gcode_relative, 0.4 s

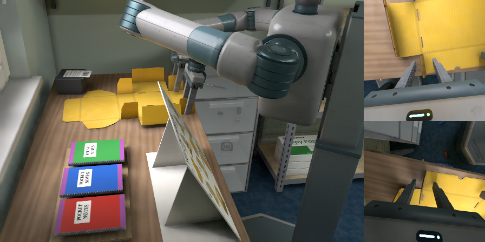R 596 -285 806, 15 9 -98, -63 78 -3, 54. L 457 -111 810, 15 9 -98, 62 -78 2, 54. Base. Camera -84 1063 1492, 37 -78 -50, -90 -44 3

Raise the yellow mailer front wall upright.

T2 G91 G1 X0.0 Y-0.4 Z-0.1
